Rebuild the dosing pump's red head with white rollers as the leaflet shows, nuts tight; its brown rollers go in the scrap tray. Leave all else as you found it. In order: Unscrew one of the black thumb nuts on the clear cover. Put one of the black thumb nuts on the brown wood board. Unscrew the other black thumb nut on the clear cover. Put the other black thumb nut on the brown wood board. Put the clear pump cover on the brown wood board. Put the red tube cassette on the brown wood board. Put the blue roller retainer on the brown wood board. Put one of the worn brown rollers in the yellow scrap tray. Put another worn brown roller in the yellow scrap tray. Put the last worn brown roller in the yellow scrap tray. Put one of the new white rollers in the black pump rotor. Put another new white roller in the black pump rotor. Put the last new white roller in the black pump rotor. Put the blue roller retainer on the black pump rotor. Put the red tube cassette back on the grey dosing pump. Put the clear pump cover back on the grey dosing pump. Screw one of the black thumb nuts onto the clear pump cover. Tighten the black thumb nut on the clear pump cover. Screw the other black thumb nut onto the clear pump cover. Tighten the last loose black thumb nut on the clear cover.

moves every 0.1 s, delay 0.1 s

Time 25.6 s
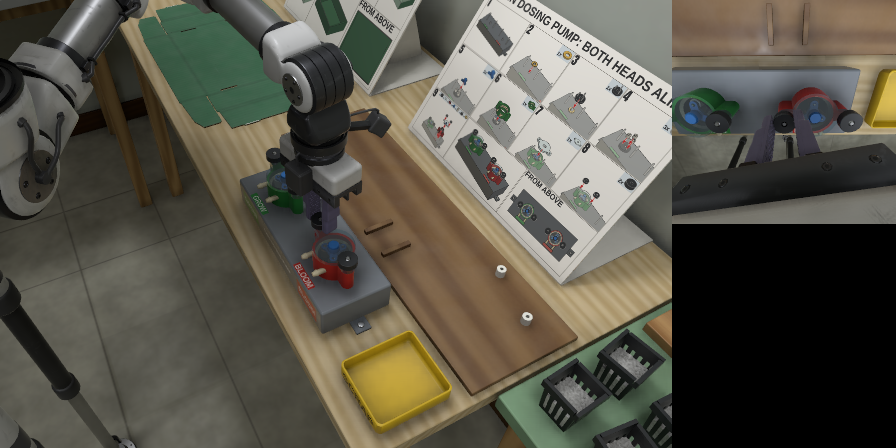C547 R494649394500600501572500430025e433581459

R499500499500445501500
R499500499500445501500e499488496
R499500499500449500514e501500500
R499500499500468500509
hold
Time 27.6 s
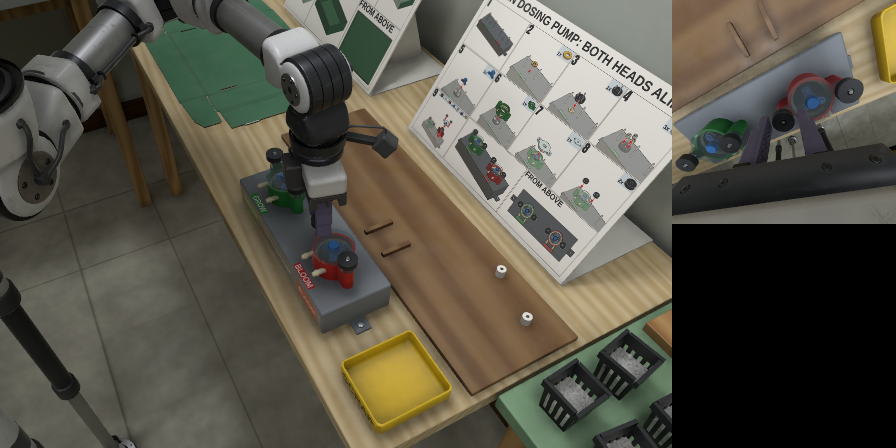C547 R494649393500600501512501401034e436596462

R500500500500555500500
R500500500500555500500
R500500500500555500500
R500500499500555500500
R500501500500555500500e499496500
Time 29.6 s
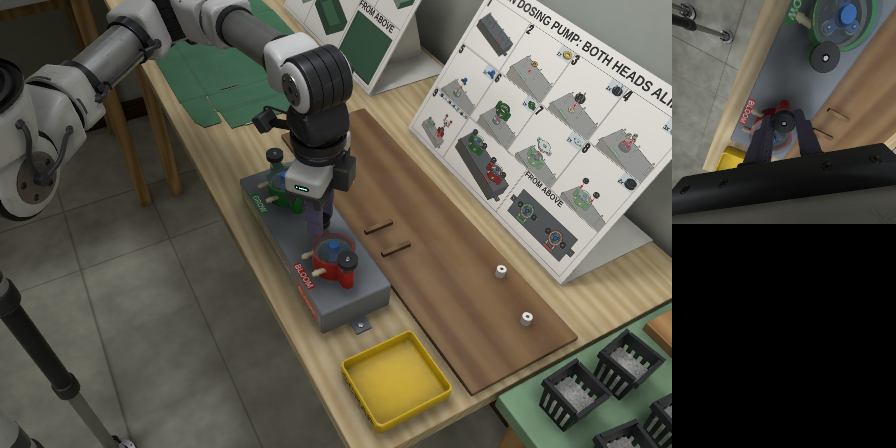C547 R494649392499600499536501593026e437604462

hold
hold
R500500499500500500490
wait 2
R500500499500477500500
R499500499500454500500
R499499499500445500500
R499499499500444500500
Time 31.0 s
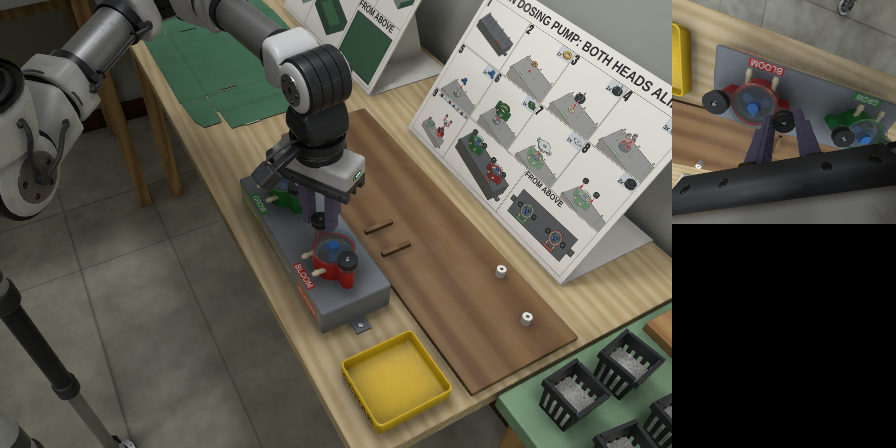C547 R494649393501600499410501544026e435594462

R499498499500444500500
R499498499500444500500
R499499499500444500500
R499498499500444500500
R499498499500444500500e498488497
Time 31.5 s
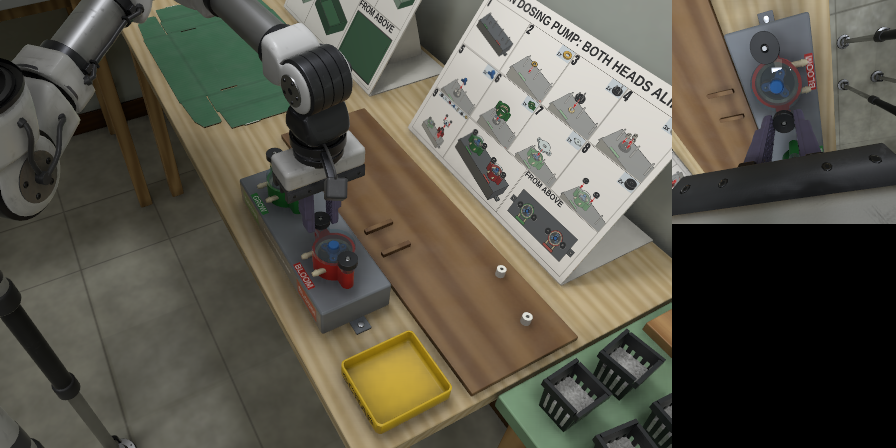C547 R495649393501600500417501445026e433585460

R499498499500444500500e500500500
R499499499500444500500
R499499499500444500500e500499500
R500499499500444500500e501503501
R500499499499444500500e500500500
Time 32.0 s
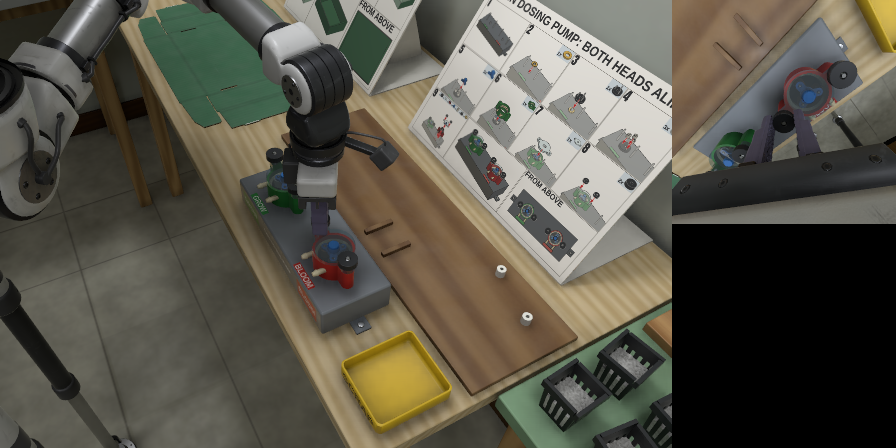C547 R494649393501600501506501400026e433582459

R499499499500444500500e500502501
R499499499500444500500
R499499499499445500500e499500500
R499499499500445500500e501503501
R499499499500444500500
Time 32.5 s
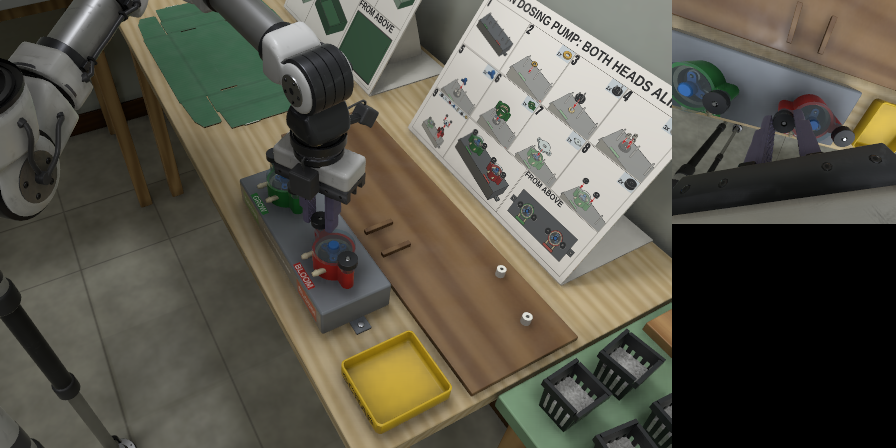C547 R494649393499600501589501455026e433582459

R499499499500444500500
R499499498500449500515e497483494
R499499498500468500509
hold
R499499499500498500500
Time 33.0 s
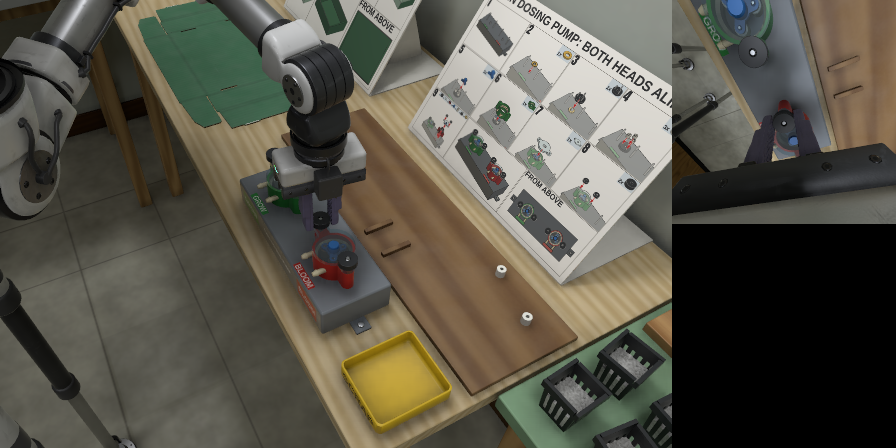C547 R494649393499600501594501534026e432576457

hold
hold
R500500500500504500500
R500500500500523500500
R500500500500544500500
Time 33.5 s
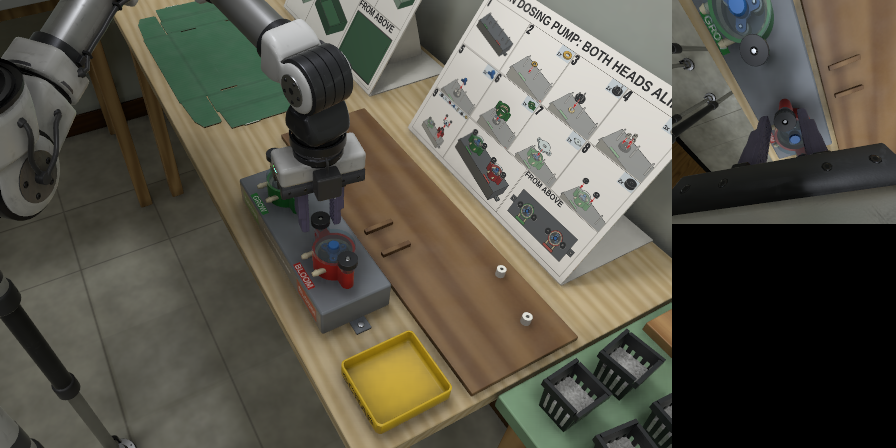C547 R493649392499600501596501528035e432576457

R501500500500554500500
R500501500500555500500e504522507
R500500500500555500500
R500500500500555500500
R501500500500555500500
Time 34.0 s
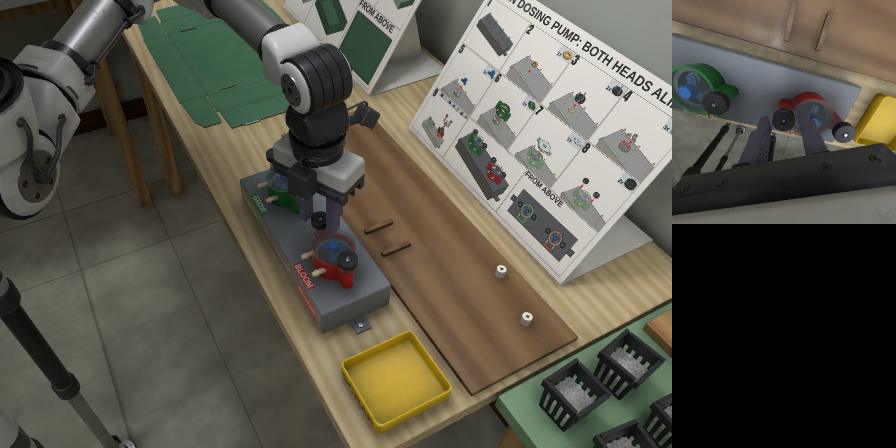C547 R494649393500600501575501434035e434586460

R500500500500555500500
R500500500500555500500
R500500500500555500500e503518503
R500500500500555500500
R500500500500555500500
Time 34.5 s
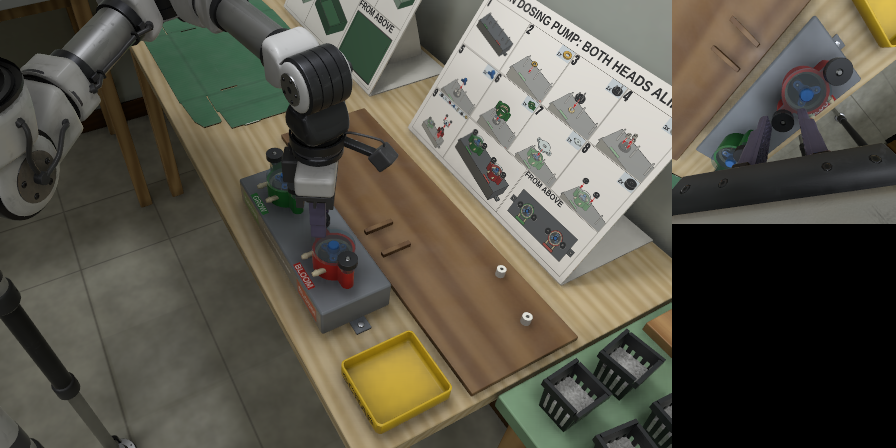C547 R494649393501600501481501402035e436595461

R500500500500555500500
R500500500500555500500
R500500499500555500500
R500500500500555500500e503514500
R500500500500555500500
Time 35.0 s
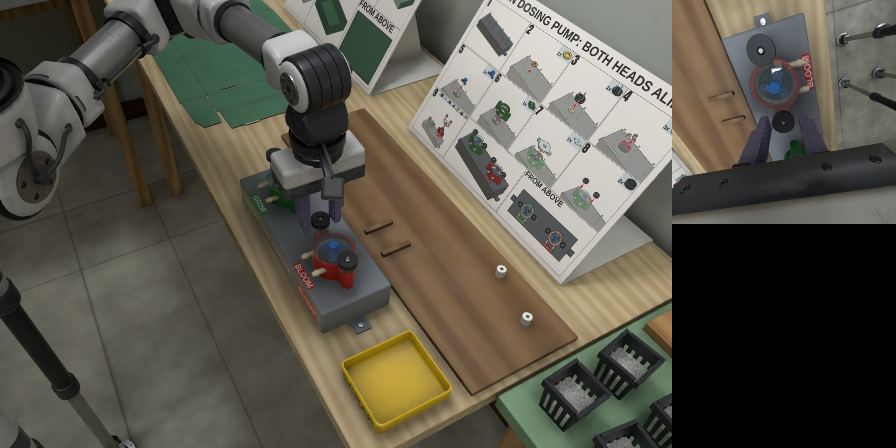C547 R494648392501600500406501467035e437601462

R500500500500554500500e500495499
R500500500500554500500
R500500501501555500500
R500501501500555500500e502506499
R500501500500555500500e498492500
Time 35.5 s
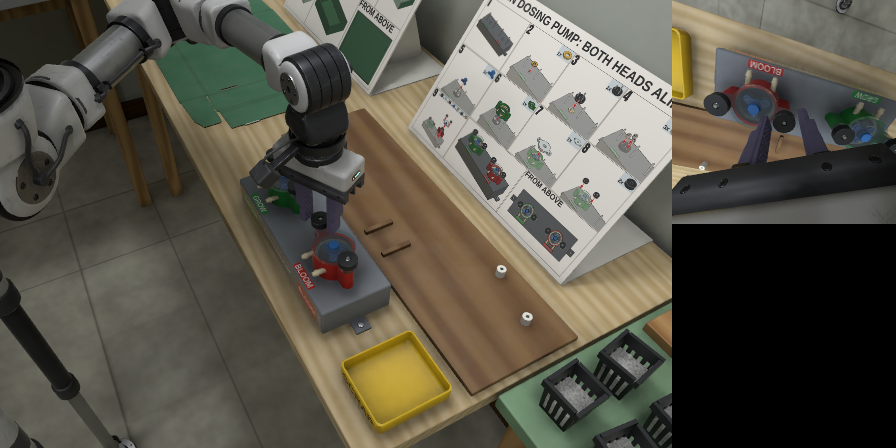C547 R494649392500600499423501564035e437604462

R499500500500555500500
R499499500500555500500
R501500500500555500500
R501500500500552500484e500493499
R500500500500533500500e498486499
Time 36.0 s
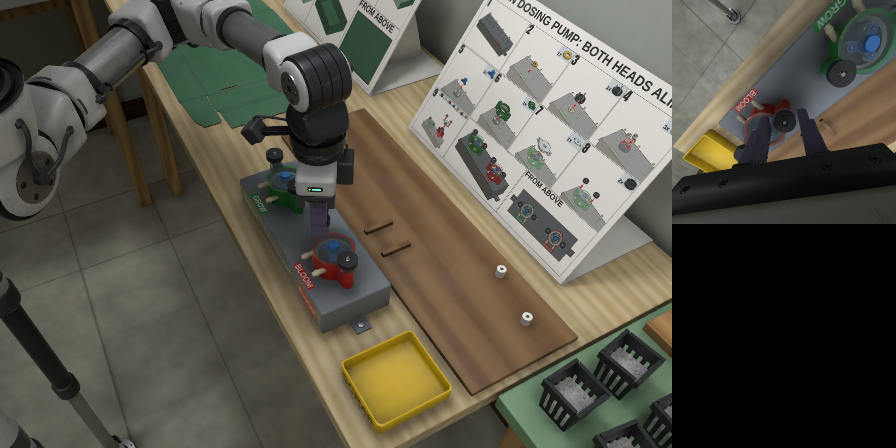C547 R494649392499600499516501599035e438605462

R499500500501513500500
R500500500
hold
hold
R500500499499500500500
hold
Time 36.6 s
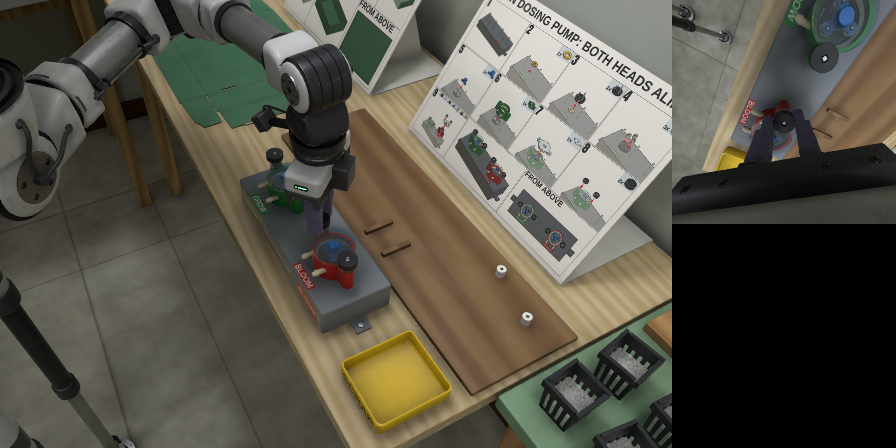C547 R494649393499600500536500593026e437601462

R500500499500500500490
hold
hold
R500500498499477500500
R500500498499453500500
R500499498500445500500
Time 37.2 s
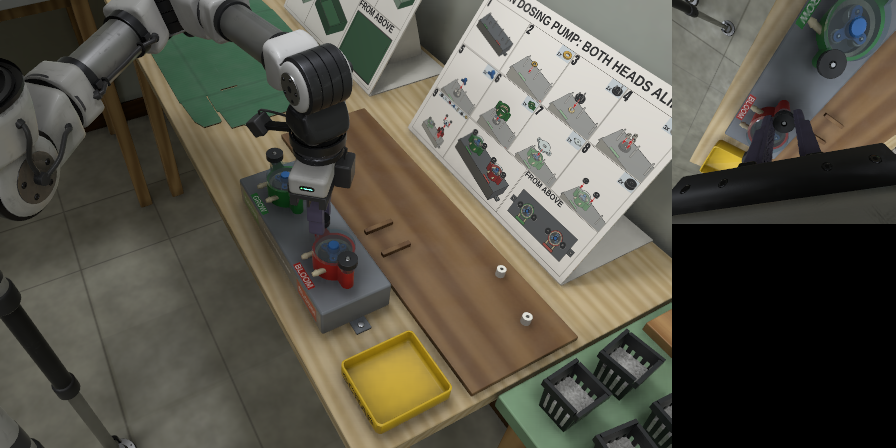C547 R494649392499600500514501599026e437601462

R500499498500444500500
R500499498499444500500
R500499499500444499500
R500499499500444500500
R500499499499444500500
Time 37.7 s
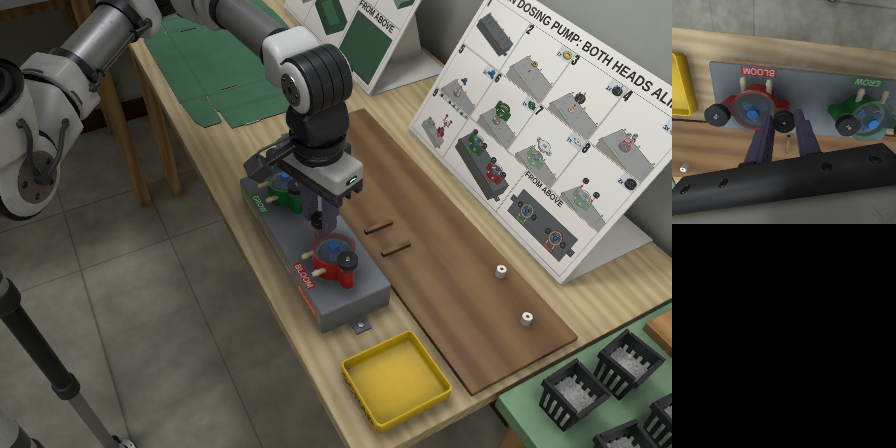C547 R494649392500600500422501562026e435593461

R500500499500444500500
R500500499500444500500
R500500499500445499500
R500500499500445500500
R499499499500444500500e499498500
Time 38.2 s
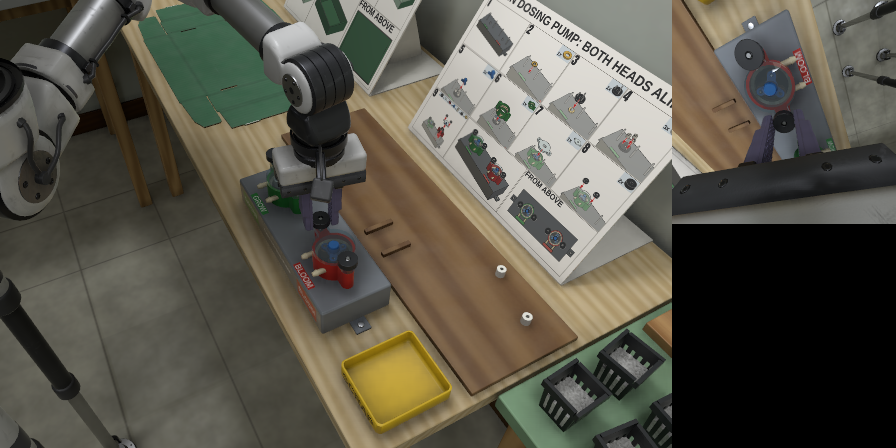C547 R495649393501600500407501463026e434584459

R499499499500444499500
R499499499500445499500e499500500
R499499499500445500500e500503501
R499499499500445500500e500499500
R499499499500445500500e501503501
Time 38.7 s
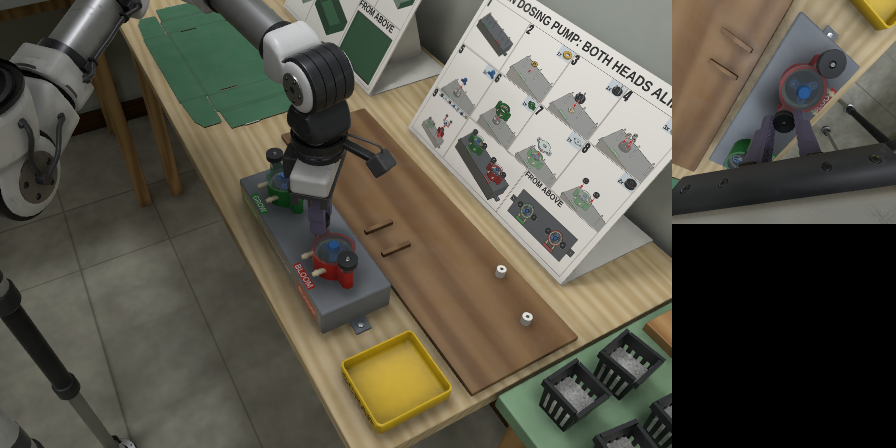C547 R494649393501600501486501401026e433582459

R499499499500445500500
R499499499500445500500e499499500
R498499500500445500500e499502501
R498499500500445500500e499499500
R498499499500445500500e500503501
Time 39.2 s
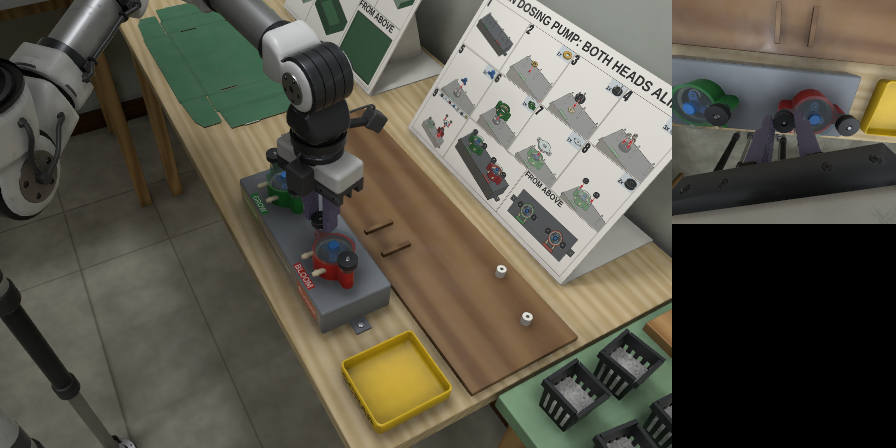C547 R494649393500600501578501438026e433582459

R499499499500445500500
R499499499500445500500e498488496
R499499499500448500515
R499499499500468500509
R499499499500489500500
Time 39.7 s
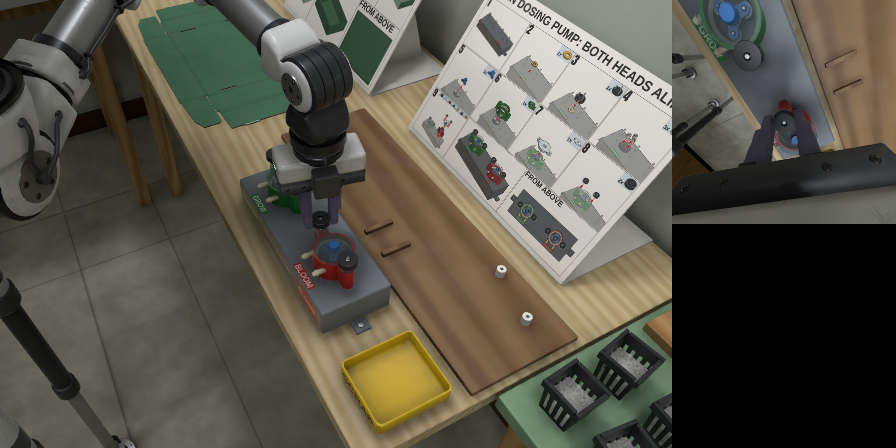C547 R493648393499600501595501531026e432578458

hold
R500499500500504500500
R500500500500522500500
R501500500500541500500
R500500500500551500500
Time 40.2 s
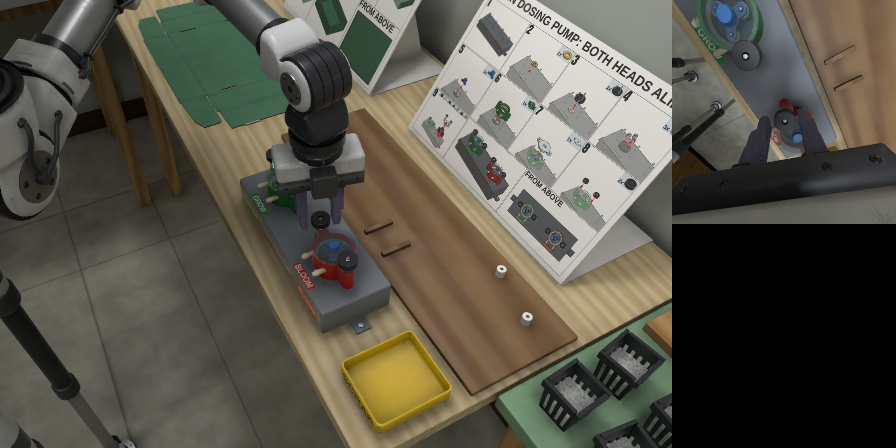C547 R493648393499600501599501512035e432578458

R500500500500552500500e504521506
R500500500500552500500
R500500500500552500500
R500500500500552500500
R500500499500553500500
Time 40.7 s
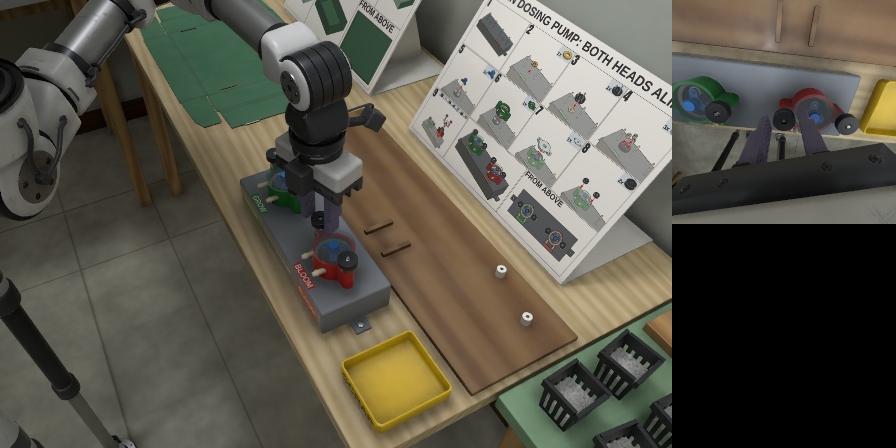C547 R494648393500600501565501424035e434588460

R500501500500553500500
R500501501500552500500
R500500500500552500500e504518502
R500499500500552500500
R501500500500552500500
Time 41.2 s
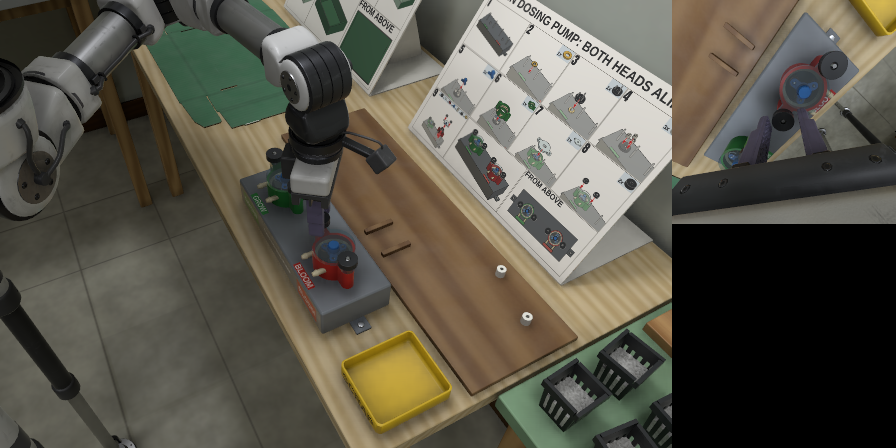C547 R494648393501600500472500404035e436596462

R501500499500552500500
R500501499500552500500
R500501500500552500500
R500500500500552500500e500500500
R500500500500552500500e499494500
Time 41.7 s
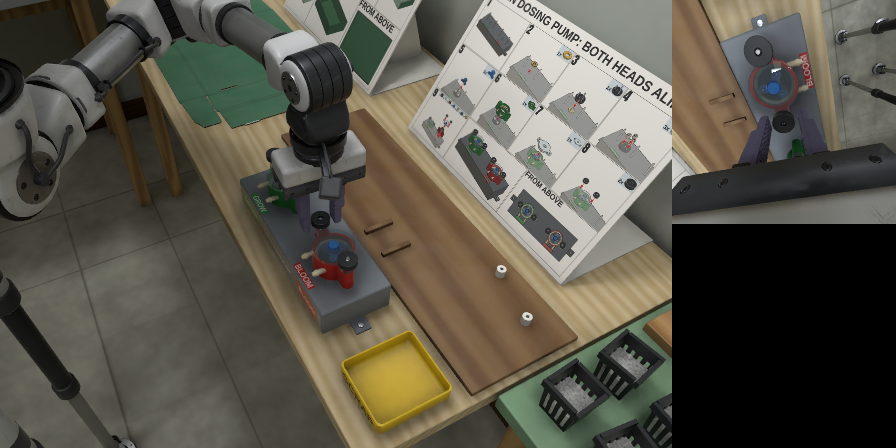C547 R494648393501600499405501470035e437603462

R500500500500552500500
R500500500500552500500
R500500500500552500500e501505500
R500500500500552500500e498492500
R500500500500552500500
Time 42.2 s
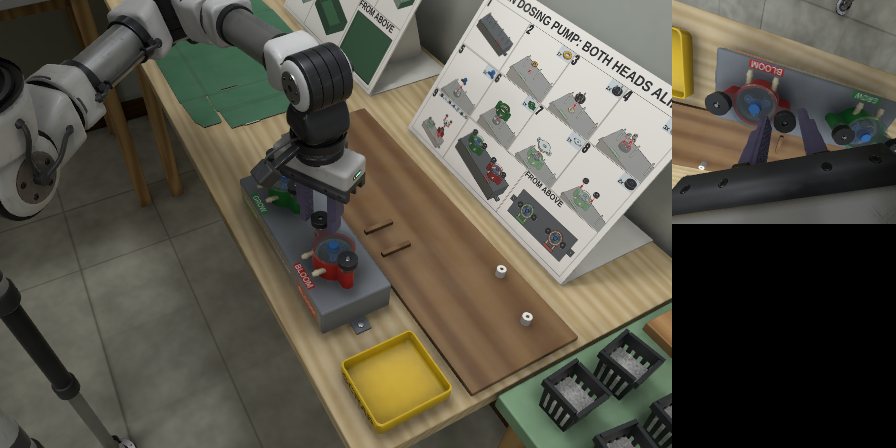C547 R494648392500600499423501563035e438604462

R500500500500553500500
R500500500500553500500e501504500
R500500500500549500484e498491500
R500499500500531500500
R500499500500512500500
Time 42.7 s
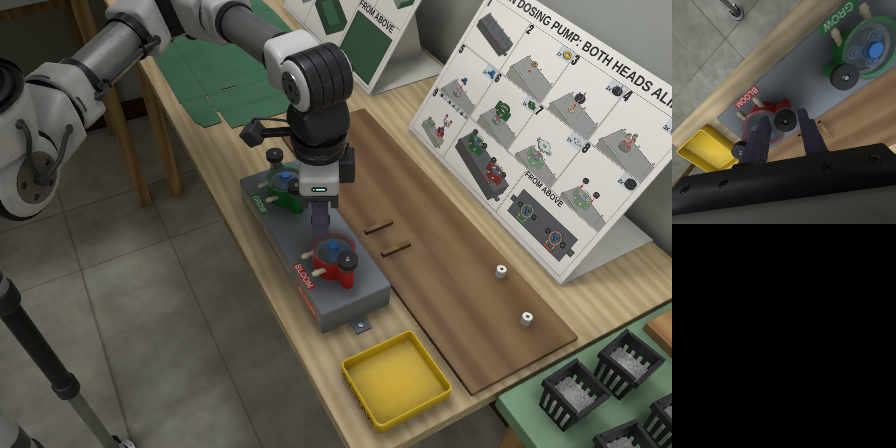C547 R494648392499600499505501600035e437602462

R500500500500503500500
hold
hold
hold
hold
R499500499500478500490
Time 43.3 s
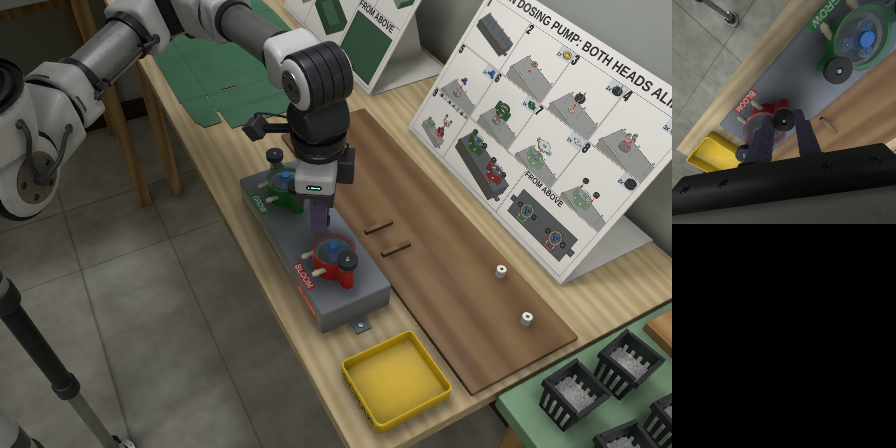C547 R494648392499600499510501599026e437601462

R499501499500457500500
R499501499500449500500
R499500499500449500500
R499500499500448500500
R499500499500448500500
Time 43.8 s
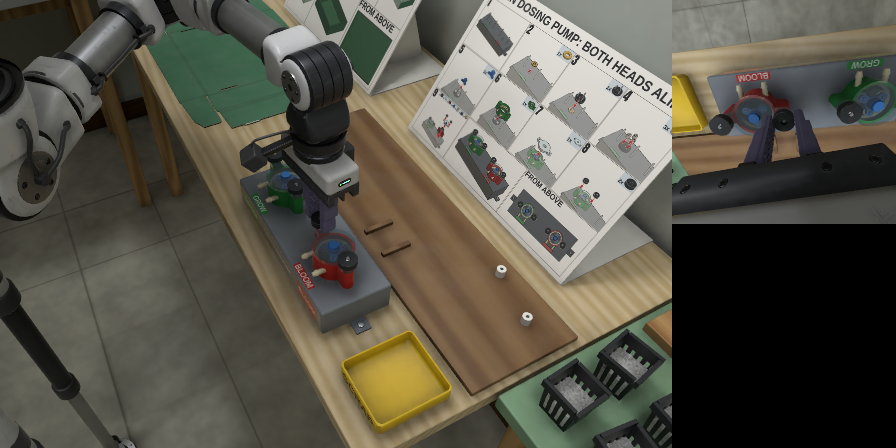C547 R494648392500600499437501577026e436596462

R499501499500448500500
R499501499500448500500
R499501499500448500500
R499501499500448500500
R498500499500448500500
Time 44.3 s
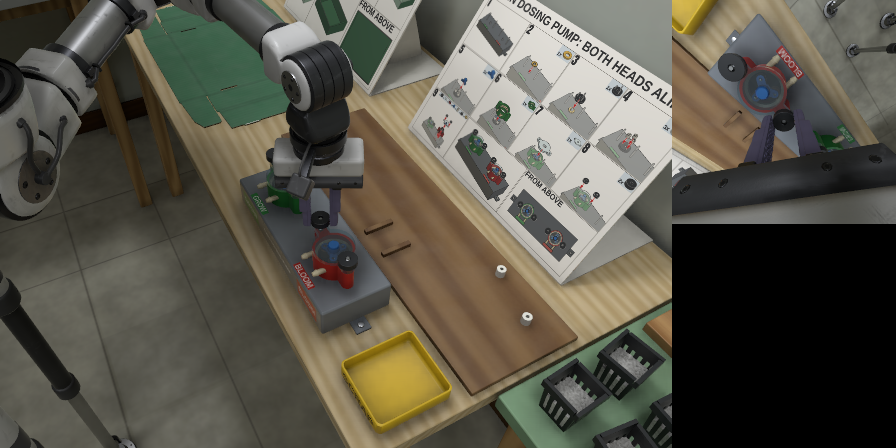C547 R495648393501600500400501492026e434588461

R499500499500448500500
R499501499500449500500e498491498
R499501499500449500500e500499500
R499500499500448500500
R499500499500448500500e500502501
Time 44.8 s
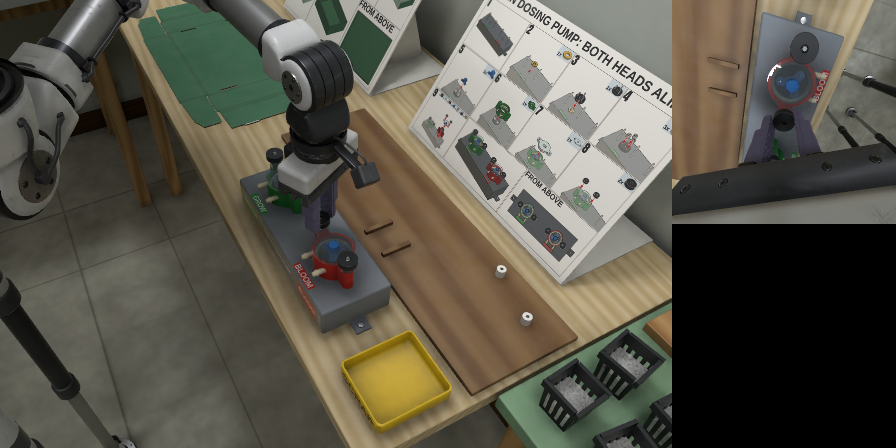C547 R494648393501600500450501414026e433582459

R499500499500448500500e500503501
R499500499500448500500e499497499
R499500499500448500500e500502501
R499500499500449500500
R499501499500449500500e501501500
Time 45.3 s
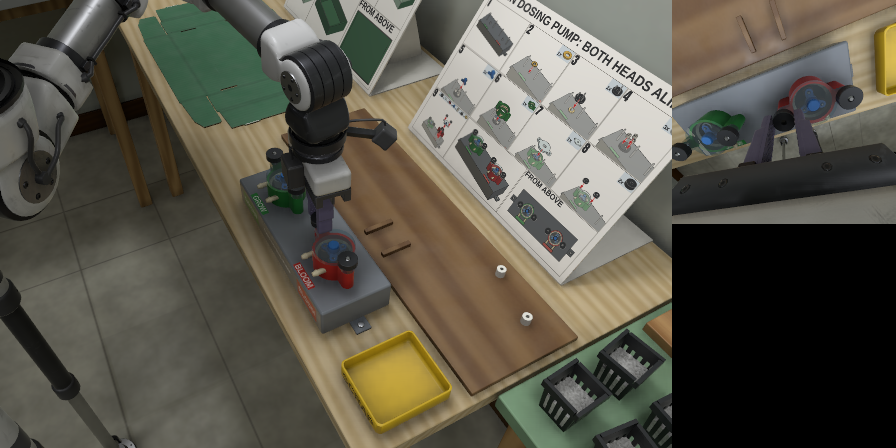C547 R494648393500600501543501410026e433582459

R499501499500448500500e502505501
R499500499500447500500
R499500499499446501500e501500499
R499500499499445500500e501504500
R500499499500448500500
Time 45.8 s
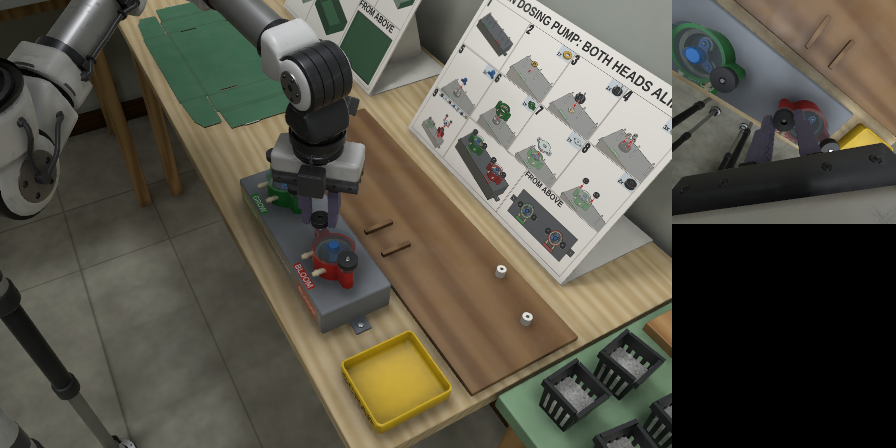C547 R494648393499600501599501487026e433581459

R499497499500468500500
R499495499500489500500
R499491500
R499487500
R499490499
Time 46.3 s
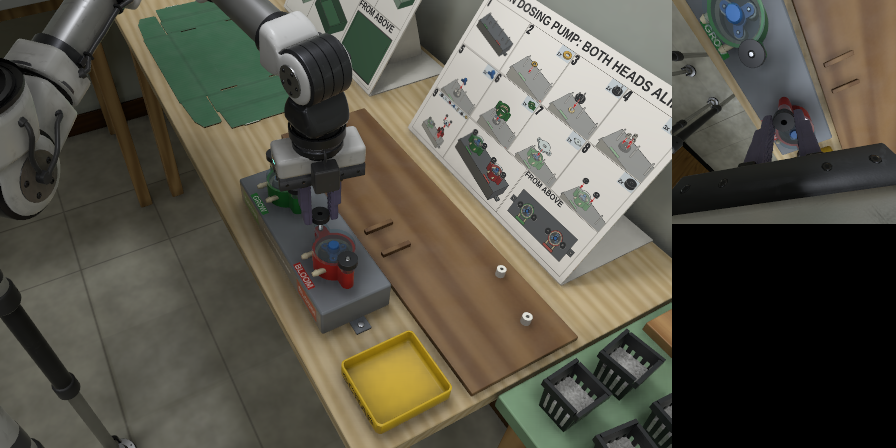C547 R493645393499600501596500527026e432578458

hold
hold
R500500501
R502499500500502500500
R511496498500510500500
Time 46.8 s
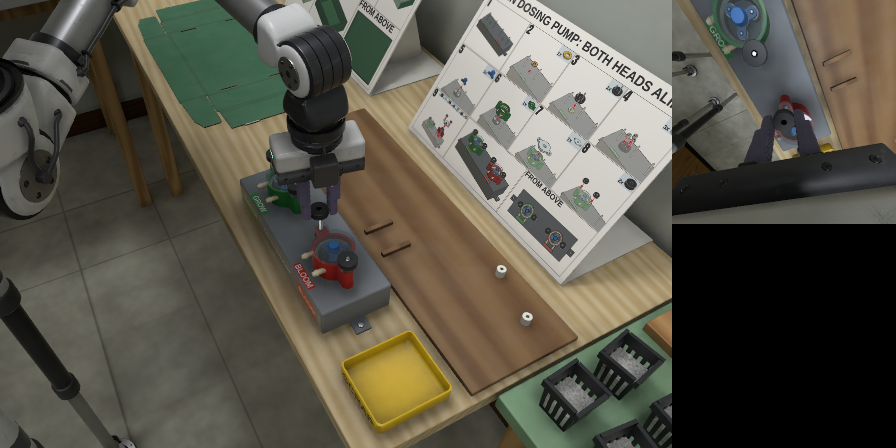C547 R493643393499600501597501526026e431577458

R522494496500519500500
R533495493500528500500
R541497492500534500500e537517488
R544500491500537500500
R544503491500537499500
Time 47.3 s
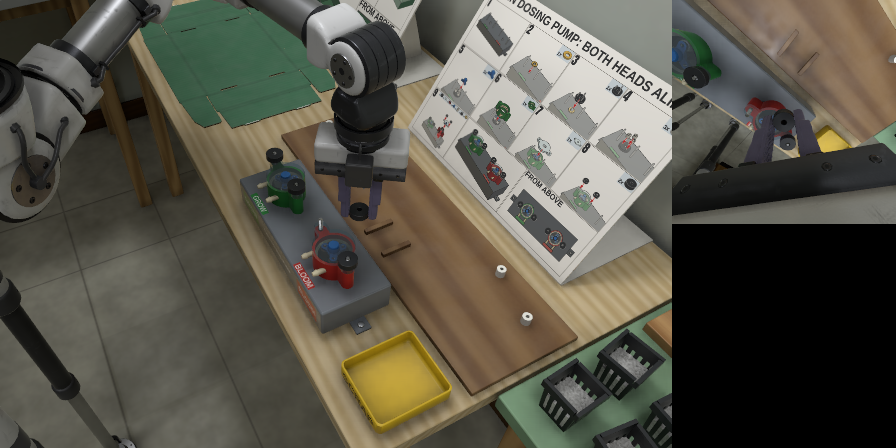C547 R509641390499600500598501479026e443582454

R539508490500537499500
R533515490500537499500
R526523492500537499500
R520529494500537499500
R513534497500536499500
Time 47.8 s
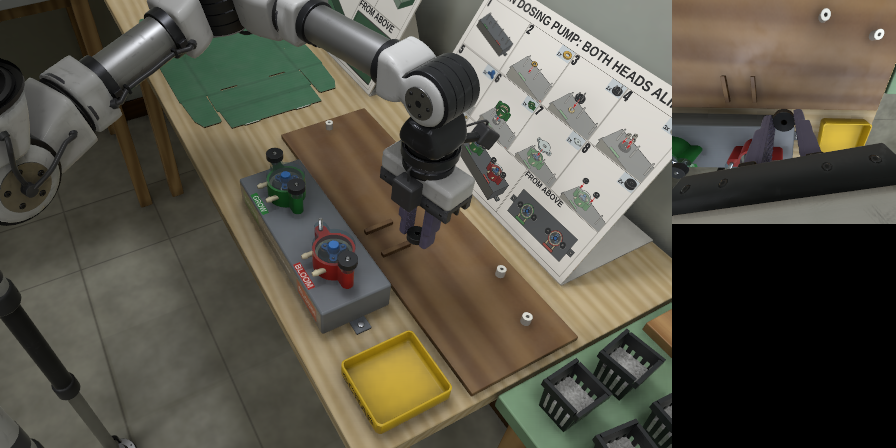C547 R528649385499600501561501421026e460591446

R508537499500535499500
R504536500500530500500
R501531500500523500500
R499521499500513499500
R499511500
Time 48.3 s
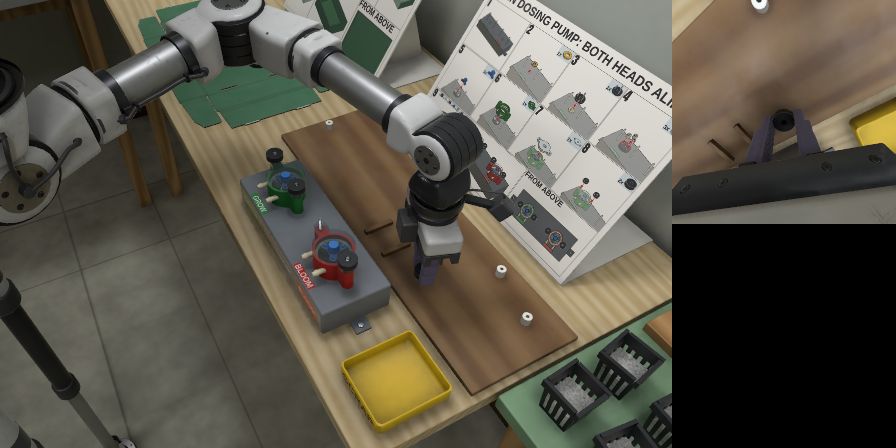C547 R531667384500600501511501401026e464603444

R499505500
R500503501500500500515
R500501501500500500510
hold
hold
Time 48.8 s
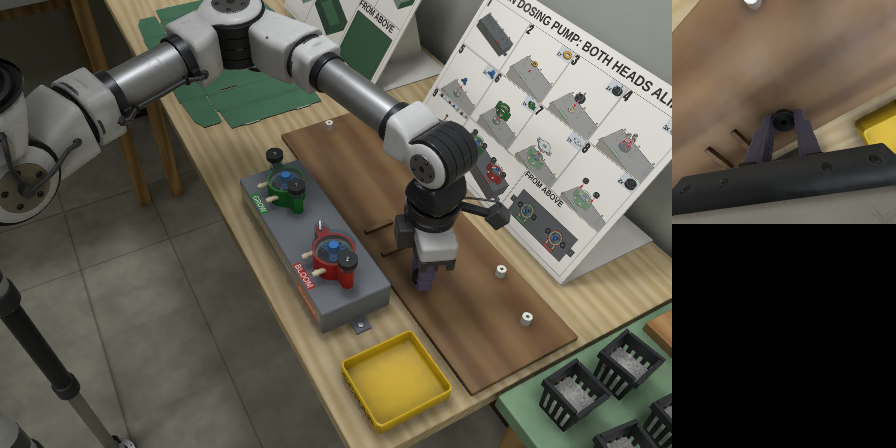C547 R531669384501600501509501400033e464604445

hold
hold
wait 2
R500494499
R499485499500502500500
R499471499500513500500
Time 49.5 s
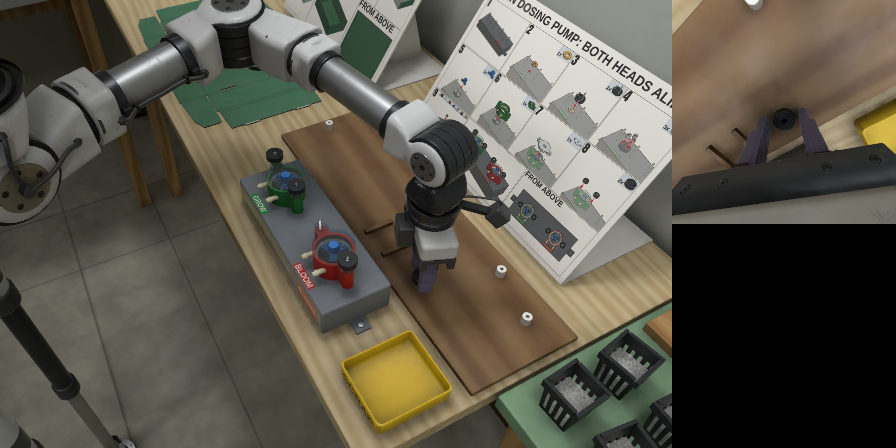C547 R531668384501600501509501400036e464604445

R499460499500525501500
R498453498500532501500
R495451497500536500504e499485498
R488456497500537500500e496488501
R480464496500537500500e492488504
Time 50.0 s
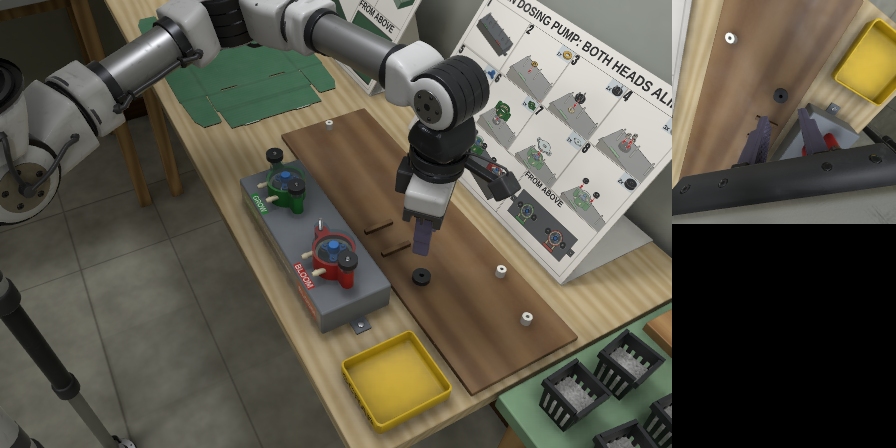C547 R529644383501600500457501410036e463595444

R471476492500537500500
R463487488500537500500
R458499486500535501500
R459510486500531501500
R470521489500521501500
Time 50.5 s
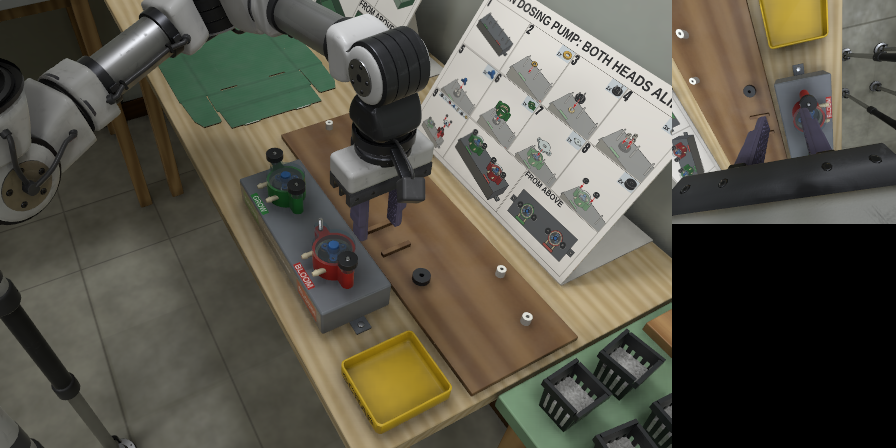C547 R511636377502600500410501457040e457593448

R484529493500511501500
R494529496
R498524499500502500500
R499513500500507500500
R499504500500512500460
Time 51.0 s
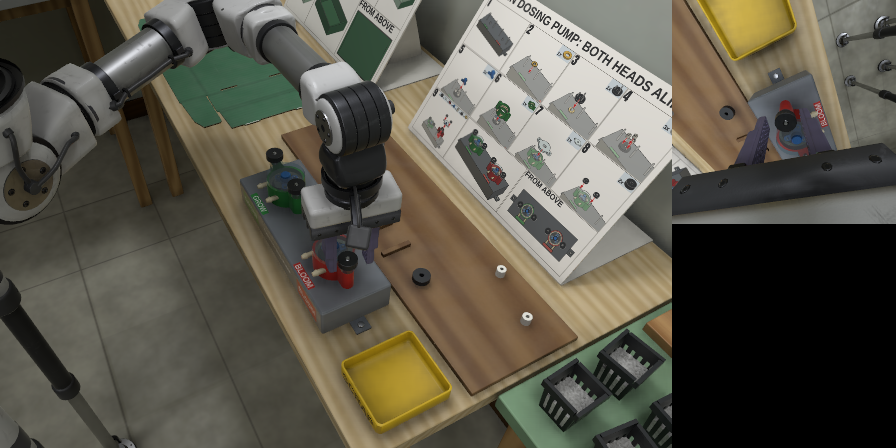C547 R504649375501600500404501473040e456600451

R499500500500510500500
R499499500500505500500
hold
R500500500
hold
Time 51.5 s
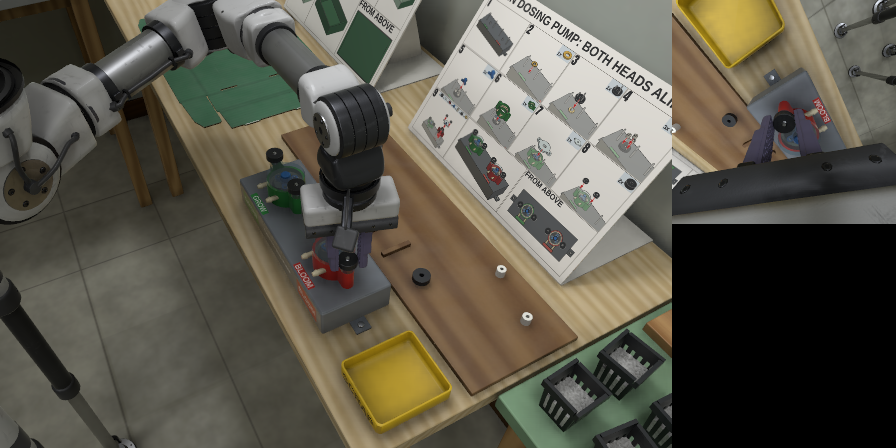C547 R504649375501600500401501485026e456601451

hold
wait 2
R500500500500478500500
R500500500500455500500e499495500
R500500500500447500500
R500500500500447500500
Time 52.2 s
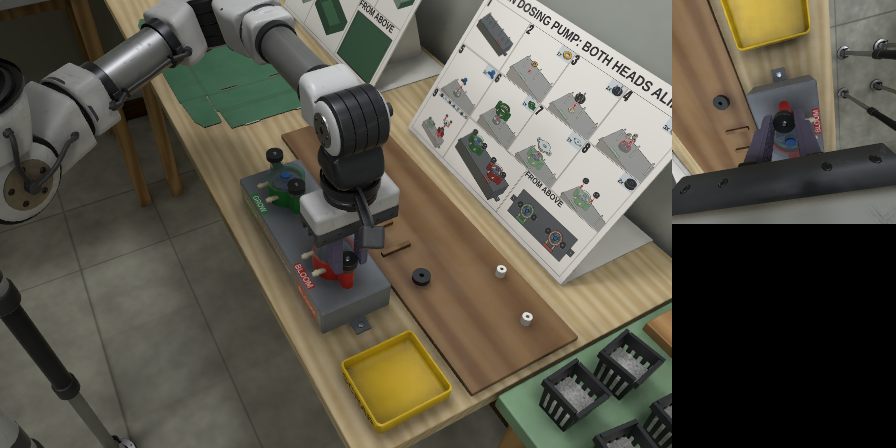C547 R504649375501600500416501445026e456599451

R499500500500447500500
R499500500500447500500
R499500499500447500500
R499500499500447500500
R499500499500447500500e498490499
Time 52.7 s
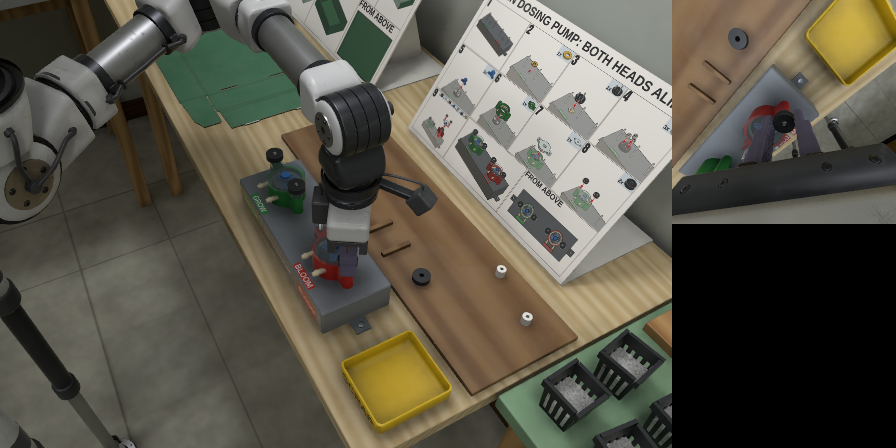C547 R504649376500600501501501400026e454593451

R500500499500447500500
R500500499500447500500
R500500499500447500500
R499500499500447500500
R499500499500447500500
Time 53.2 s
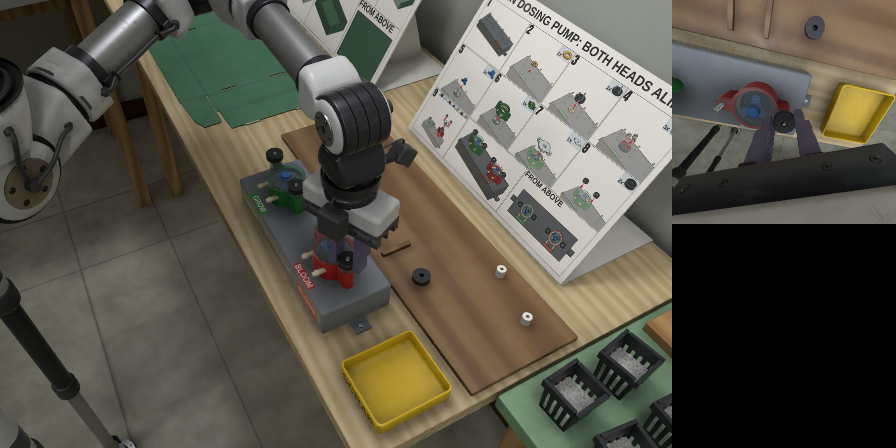C547 R503649376499600501585501447026e452585450

R499501499500447500500e497486496
R499501498500451500515
R500501498500470500508
R500501499500489500500
hold
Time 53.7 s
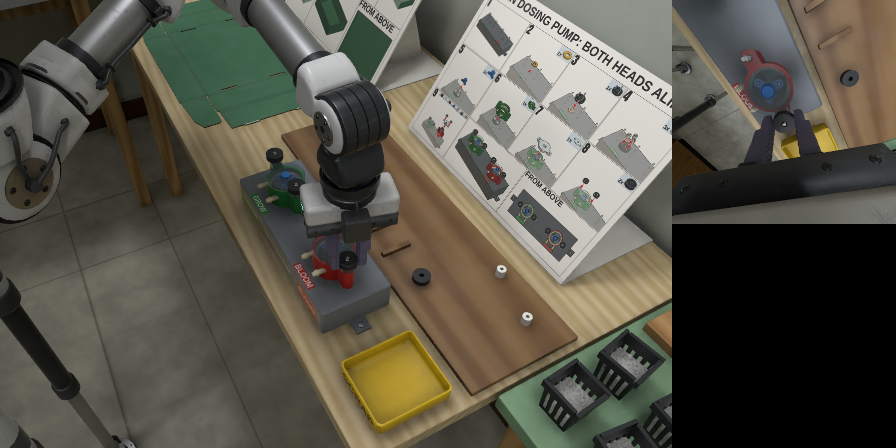C547 R503649375499600500598501522026e451578448

hold
hold
R500500500500505500500
R500500500500524500500
R500500500500543500500
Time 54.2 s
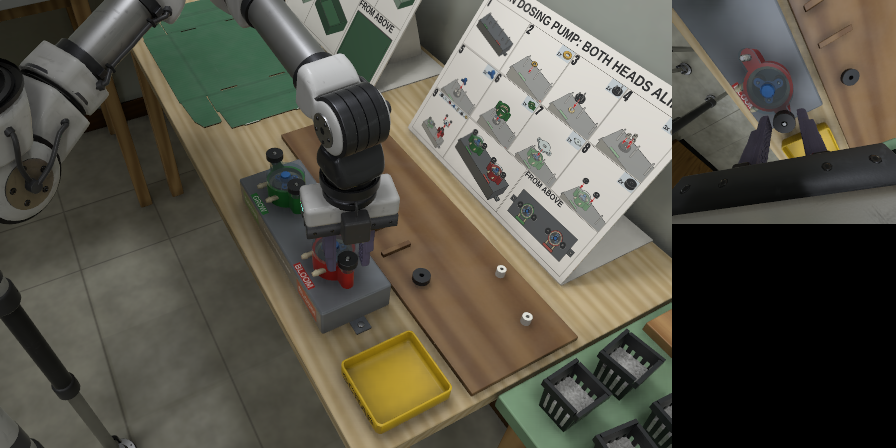C547 R503649375499600500599501515034e451578448

R500500500500553500500
R500499500500555500500e504519505
R500499500500555500500
R500500500500555500500
R500500500500555500500
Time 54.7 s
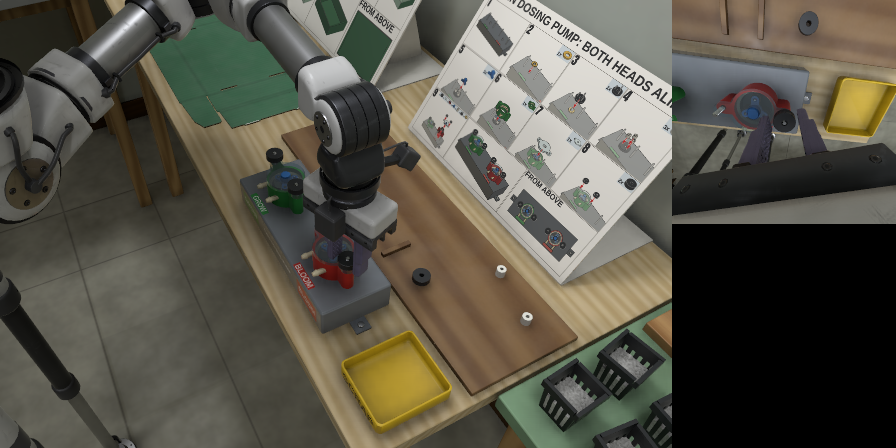C547 R503649376500600501566501425034e453587450

R500500500500554500500
R500500500500554499500
R500500499500555500500
R500500500500555500500e504515500
R500500500500555500500
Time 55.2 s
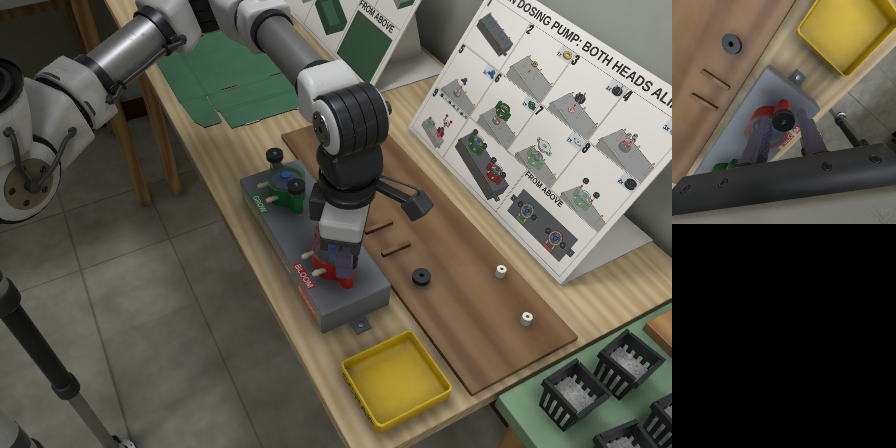C547 R503649375501600501469501405034e454593451

R500500500500555500500
R500500499500555500500
R500500500500554500500
R500500500500554500500
R500499500500555500500e503512499
